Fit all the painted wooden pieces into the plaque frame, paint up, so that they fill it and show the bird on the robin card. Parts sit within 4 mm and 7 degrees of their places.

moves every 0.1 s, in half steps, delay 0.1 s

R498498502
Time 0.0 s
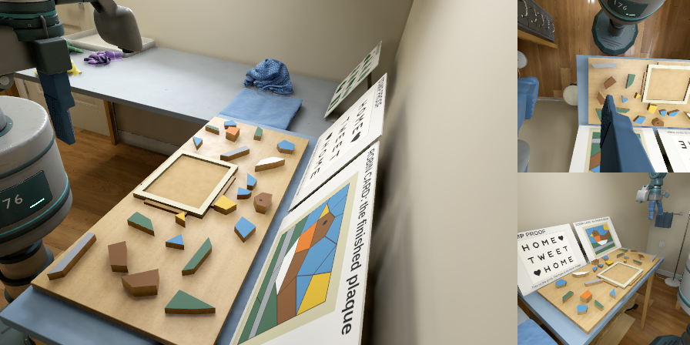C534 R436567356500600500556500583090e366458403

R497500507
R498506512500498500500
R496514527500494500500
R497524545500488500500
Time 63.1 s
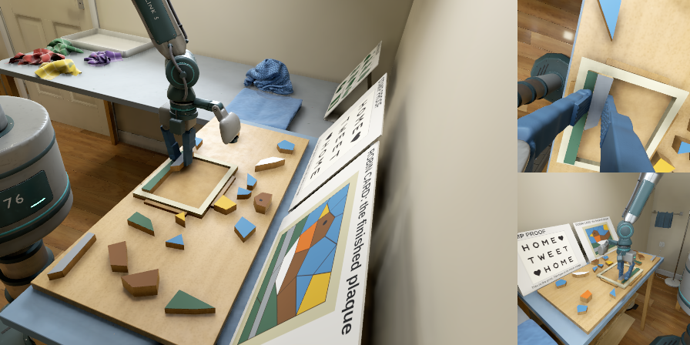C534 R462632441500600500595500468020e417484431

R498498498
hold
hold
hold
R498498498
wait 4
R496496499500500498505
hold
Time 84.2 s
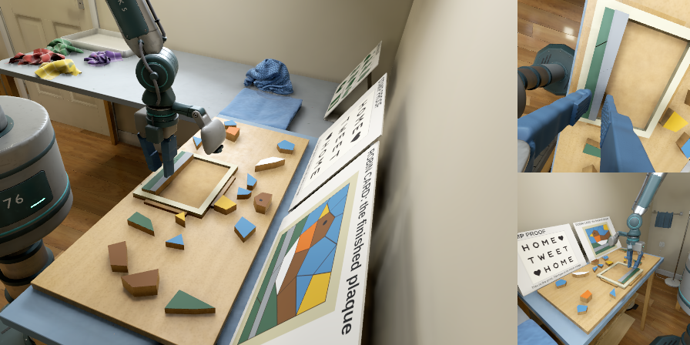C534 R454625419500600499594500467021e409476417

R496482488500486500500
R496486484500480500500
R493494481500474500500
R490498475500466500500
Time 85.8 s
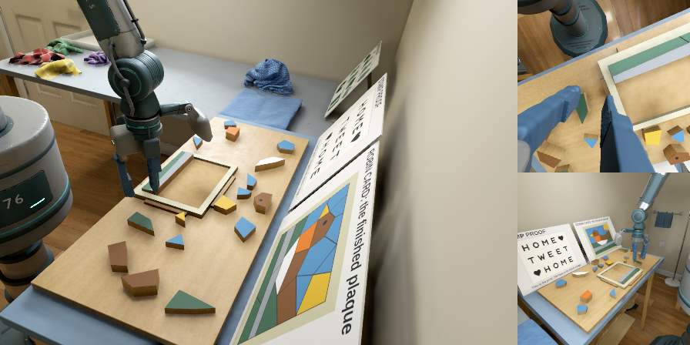C534 R450622397500600500581500559038e405474404

R489498469500462500500
R490500471500464500500
R490506473500470500500
R491514481500478500500
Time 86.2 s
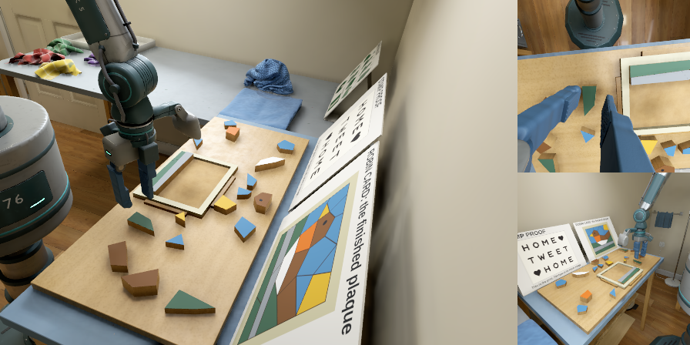C534 R449622392500600500564500576038e405474402

R492520487500484500500
R495522493500490500500
R495520497
R498516500
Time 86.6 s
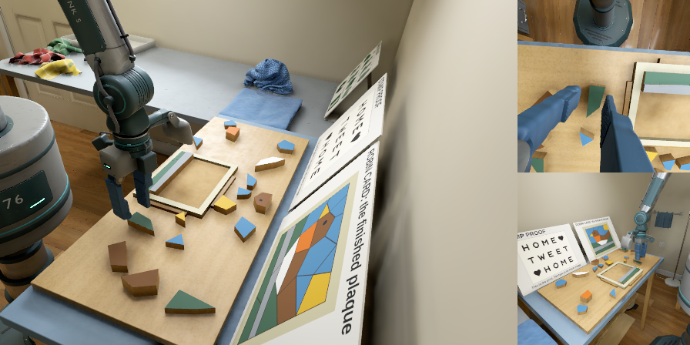C534 R448627389500600500554500584038e408477399

R498510502
R498504502
R498500500
R498498500500498500500
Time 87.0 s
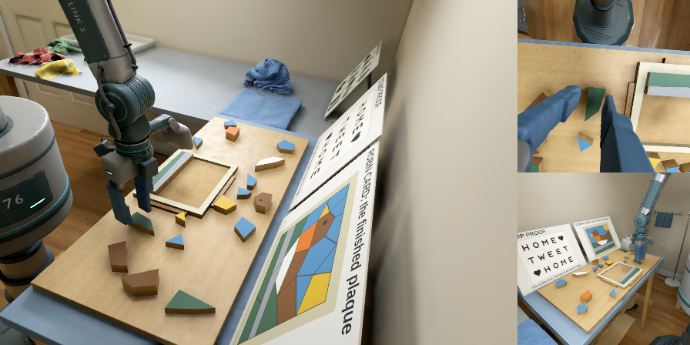C534 R448629389500600500554500584038e410478399

hold
hold
hold
R500500498
R500504498
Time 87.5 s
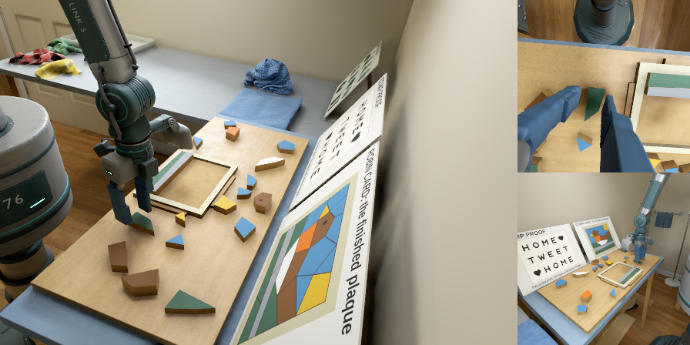C534 R448630389500600500553500585038e410478399

R500508498
R500508498
R500508498
R498508500
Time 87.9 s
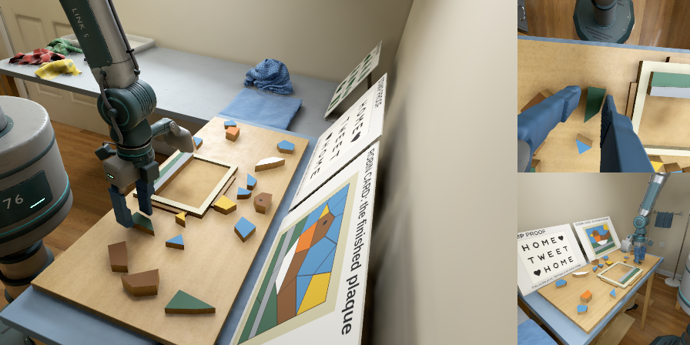C534 R448632389500600500553500585038e412480398

R498510500
R498510500
R498508500
R498506500
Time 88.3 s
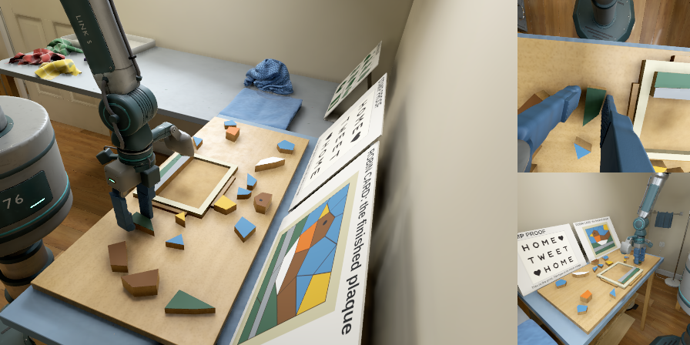C534 R449634389500600500553500585038e414481398

R498504500
R498502500
hold
R498498500498500498487
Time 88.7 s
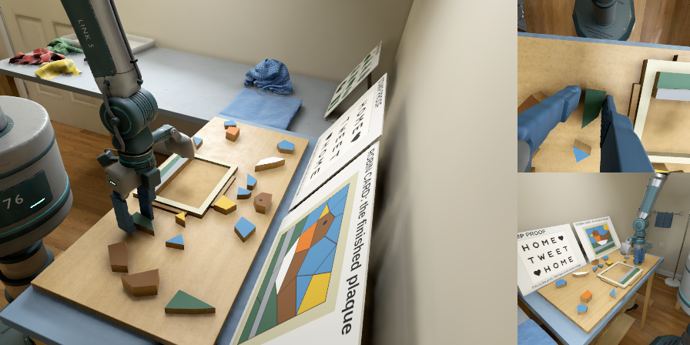C534 R449635389500600500553500585038e415482397

hold
hold
hold
hold
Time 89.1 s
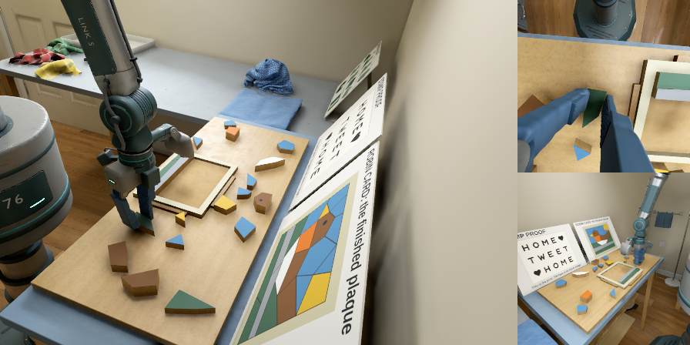C534 R448634389500600499553501585025e414482398

hold
hold
hold
hold
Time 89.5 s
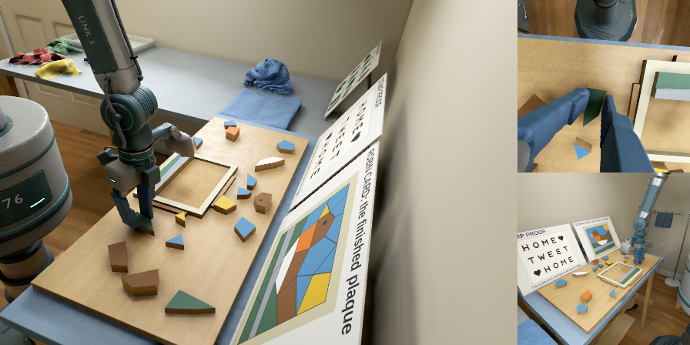C534 R448634389499600498553502585025e414481398

hold
R498498500500500500500
hold
hold
hold
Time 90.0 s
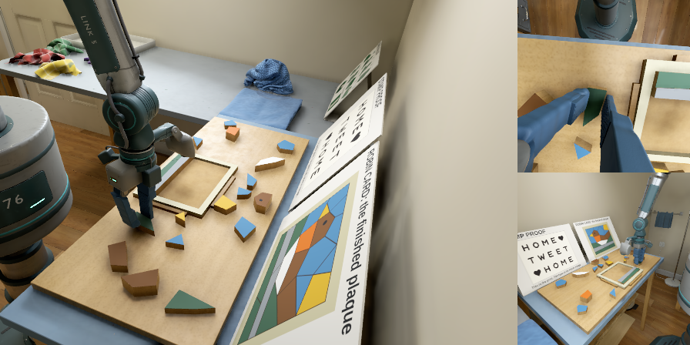C534 R449634389499600498553502585025e414481398

R498498500500500500500
hold
hold
hold
